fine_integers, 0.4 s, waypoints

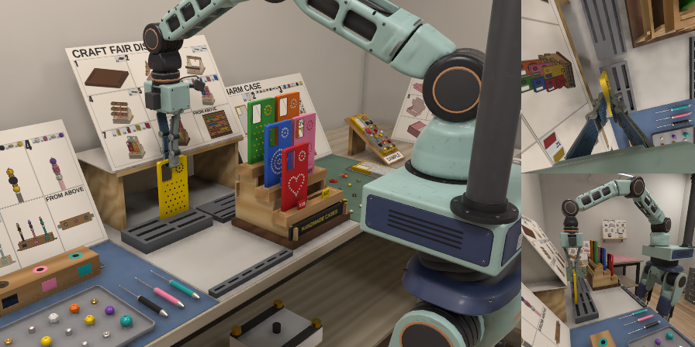R 662 106 171, 0 -1 -100, -100 0 0, 9. Base. Camera -320 854 575, 64 -69 -34, -73 -68 0
66150,10605,17143,22218,-22175,91,870,0,0,0

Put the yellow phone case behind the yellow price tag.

66084,10529,20816,22243,-22204,161,0,-3,-17,0
